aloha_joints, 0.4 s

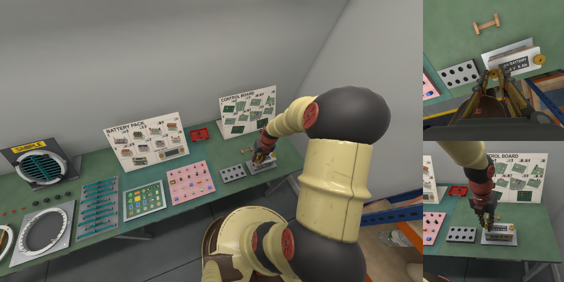R joints 14 -2 47 104 0 30 165, 448 -101 122, 0 0 -100, 1 -100 0, 23. Torso joints 256. Base. Camera 47 188 935, 56 -3 -83, -5 -100 0
[0.241, -0.029, 0.823, 1.821, 0.006, 0.521, 2.888, 0.17, 0.256, 0.000, 0.000, 0.000]

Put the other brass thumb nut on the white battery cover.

[0.242, -0.024, 0.825, 1.818, 0.004, 0.517, 2.912, 0.28, 0.256, 0.000, 0.000, 0.000]
